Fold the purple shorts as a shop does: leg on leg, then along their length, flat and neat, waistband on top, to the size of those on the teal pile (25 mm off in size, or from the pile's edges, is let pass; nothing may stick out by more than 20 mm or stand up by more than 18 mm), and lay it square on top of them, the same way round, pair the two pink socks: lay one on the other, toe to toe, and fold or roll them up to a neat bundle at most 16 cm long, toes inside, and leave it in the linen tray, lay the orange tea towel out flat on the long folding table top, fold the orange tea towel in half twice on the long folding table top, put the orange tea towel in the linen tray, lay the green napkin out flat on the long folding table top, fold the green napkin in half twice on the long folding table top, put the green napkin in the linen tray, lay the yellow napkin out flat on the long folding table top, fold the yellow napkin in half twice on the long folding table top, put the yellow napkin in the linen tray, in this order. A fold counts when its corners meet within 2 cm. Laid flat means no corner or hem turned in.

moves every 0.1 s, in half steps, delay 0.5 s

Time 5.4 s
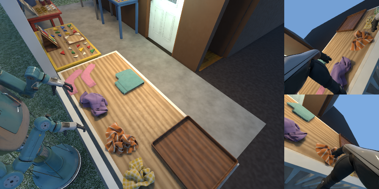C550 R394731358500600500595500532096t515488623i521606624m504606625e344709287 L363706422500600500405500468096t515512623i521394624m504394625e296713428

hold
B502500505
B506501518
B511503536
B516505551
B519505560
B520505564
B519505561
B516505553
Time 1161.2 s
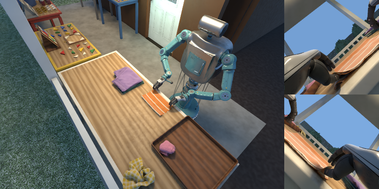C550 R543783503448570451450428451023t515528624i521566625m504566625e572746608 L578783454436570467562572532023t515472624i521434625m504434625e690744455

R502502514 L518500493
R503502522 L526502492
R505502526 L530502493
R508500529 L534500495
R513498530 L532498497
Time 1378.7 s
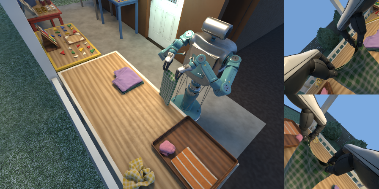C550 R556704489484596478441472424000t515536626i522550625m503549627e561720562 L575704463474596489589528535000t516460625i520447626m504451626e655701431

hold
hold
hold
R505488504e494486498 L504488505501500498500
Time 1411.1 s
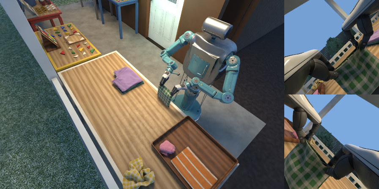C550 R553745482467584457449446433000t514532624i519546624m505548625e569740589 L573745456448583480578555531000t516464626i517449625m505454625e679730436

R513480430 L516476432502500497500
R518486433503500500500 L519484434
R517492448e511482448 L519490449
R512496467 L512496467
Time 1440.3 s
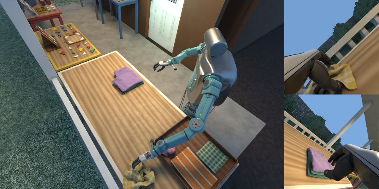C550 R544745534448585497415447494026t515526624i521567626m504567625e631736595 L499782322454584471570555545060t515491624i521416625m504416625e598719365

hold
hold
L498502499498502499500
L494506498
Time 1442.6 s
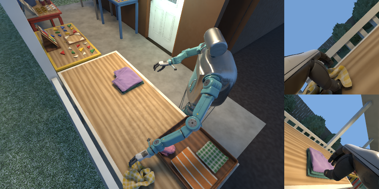C550 R544745534448585497415447494026t515526624i521567626m504567625e631736595 L493783324454584471571555544060t515491624i521416625m504416625e592721370

hold
hold
L498500503
L495498506
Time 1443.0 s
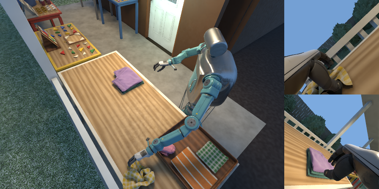C550 R544745534448585497415447494026t515526624i521567626m504567625e631736595 L492782324453584472571555545060t515491624i521416625m504416625e591722371

L492498507497500500500
L492498507
L491500508
L493498510e492492501
L494498508
L496498502
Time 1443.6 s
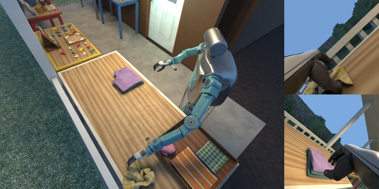C550 R544745534448585497415447494026t515526624i521567626m504567625e631736595 L491782325453584471571555544060t515491624i521416625m504416625e590722371

hold
hold
hold
L500504503501500498500t500495500i500504500m500504500
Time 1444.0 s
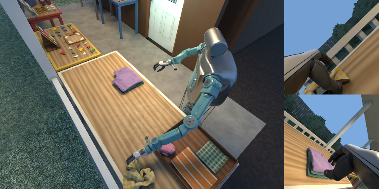C550 R544745534448585497415447494026t515526624i521567626m504567625e631736595 L490782327453583470571555544060t515491624i521416625m504416625e589721372

L502508504502500497500t500494500i500505500m500505500
L504510505502500497500i500505500m500505500
L503508502502500497500t500499500i500501500m500501500
Lt501494500i500504500m500502500
L500502500t501500500i500501500m500501500
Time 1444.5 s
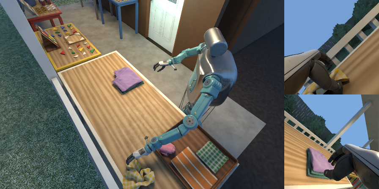C550 R544745534448585497415447494026t515526624i521567626m504567625e631736595 L489782327453583471571555544060t515491624i521416625m504416625e589721372

Lt500494499i500505499m500503499
Lt500501500i500500499m500501500
Li500499500
hold
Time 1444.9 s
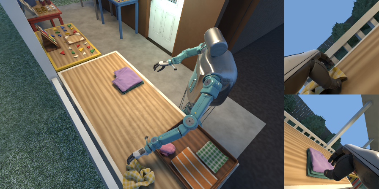C550 R544745534448585497415447494026t515526624i521567626m504567625e631736595 L490784328455585472572553545050t515486624i521421625m504421625e588721372

L502500501500502500500t500496500i500504501m500505500
L503502502501502498500
L503504502502502497500t500495500i500505500m500505500
L502506501504502495500t499500500i500501500m499500500
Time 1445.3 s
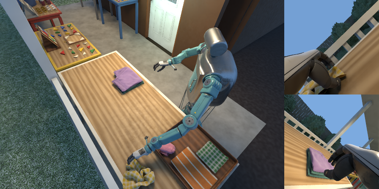C550 R544745534448585497415447494026t515526624i521567626m504567625e631736595 L490784328455585472572553545046t515483624i521423625m504423625e588721372

L502504501502502497500t500496499i500504499m500501499
L502502501t500499500i500502500m500502500
Lt500498500i500502500m500501500
Lt500493499i500505499m500503500
Lt500499500i500501500m500500501
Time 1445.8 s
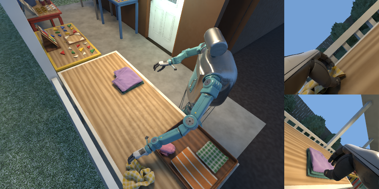C550 R544745534448585497415447494026t515526624i521567626m504567625e631736595 L491784328456586474573551545036t515479624i521428626m504428625e589720372

Li500499500
Li500498501m500501500
L500502500502500497500t500497500i500504500m500506499
L502504501505500494500
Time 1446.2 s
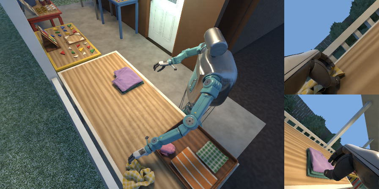C550 R544745534448585497415447494026t515526624i521567626m504567625e631736595 L491785328457587475574550545033t515477624i521430625m504429625e589720372

L502504501504500491500t500496500i500505500m500505500
L502506501506500489500t500497500
L501504498504500491500t500501500i500501500m500499500
Lt500496499i500503499m500501499
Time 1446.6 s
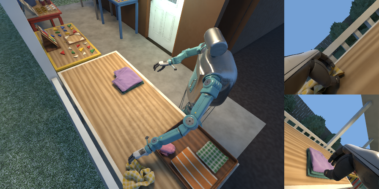C550 R544745534448585497415447494026t515526624i521567626m504567625e631736595 L491785328458587475575549545029t515476624i521432626m504431625e589720372

L500500500t500499500i500501500m500501500
Lt500497500i500502500
Lt501493498i500505498m500503499
Lt501486496i500510497m500505498
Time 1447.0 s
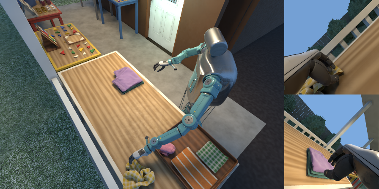C550 R544745534448585497415447494026t515526624i521567626m504567625e631736595 L491786329463591478578542547021t515472624i521436625m504436625e586717372

Lt499502501i500497501m500500501
hold
Lm500497501
Lt500503501
hold
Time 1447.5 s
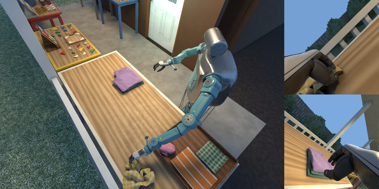C550 R544745534448585497415447494026t515526624i521567626m504567625e631736595 L491786329464591478578542547011t516466623i521441624m504438624e586717372

hold
L500502500502500501500t500497500i500502500m500501500
L502504501t500494500i500506500m500505500
Lt500494500
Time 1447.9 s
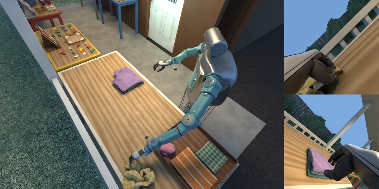C550 R544745534448585497415447494026t515526624i521567626m504567625e631736595 L491786329464591478578542547018t515470624i521437626m504437625e586717372

L500500500499500502500t500495500i500506500m500505500
Lt500495500i500506500m500505500
Lt500495500i500506500m500505500
Lt500495500i500507499m500505500
Lt500494500i500507498m500505500
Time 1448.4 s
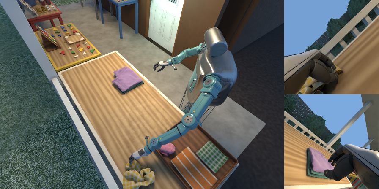C550 R544745534448585497415447494026t515526624i521567626m504567625e631736595 L492787329464591479578542547009t515465625i521441626m504440625e586718372

Lt500493499m500506499
Lt500497499m500507499
Lt500493498i499504499m500502499
Lt501488496i499507498m501502498
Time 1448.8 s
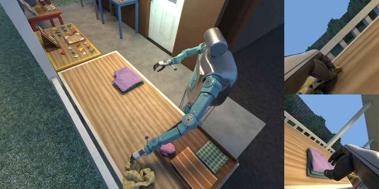C550 R544745534448585497415447494026t515526624i521567626m504567625e631736595 L491787329463590479577543547000t515461625i521447626m504446626e587718372

Lt501482494i499510496m501503497
Lt502482494i499511496
hold
hold
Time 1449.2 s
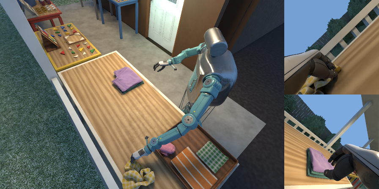C550 R544745534448585497415447494026t515526624i521567626m504567625e631736595 L492787329463590479577543547000t515462626i522449626m504450626e587718372

Lt501483494m500505498
L500498500
L503492502
L505484504
L508478506i497511496
